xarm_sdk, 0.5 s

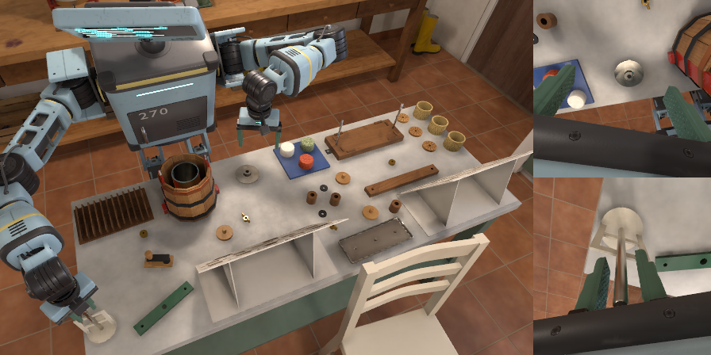R 629 -362 138, 0 0 -100, -52 85 0, 30. L 367 220 298, 0 0 -100, -42 -91 0, 100. Base. Camera 1092 -74 1094, -58 26 -78, 38 93 3
right.set_servo_cartesian([628.8, -362.0, 138.0, 179.9, -0.1, -148.5])
right.set_gripper_position(232)
left.set_servo_cartesian([367.1, 220.5, 298.1, -179.9, 0.1, -24.9])
left.set_gripper_position(770)
base.move(0.0, 0.0, 0.0)

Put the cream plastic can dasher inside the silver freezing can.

right.set_servo_cartesian([628.9, -363.0, 134.3, 179.8, 0.4, -148.5])
right.set_gripper_position(0)
left.set_servo_cartesian([367.2, 220.3, 298.2, -180.0, 0.1, -24.9])
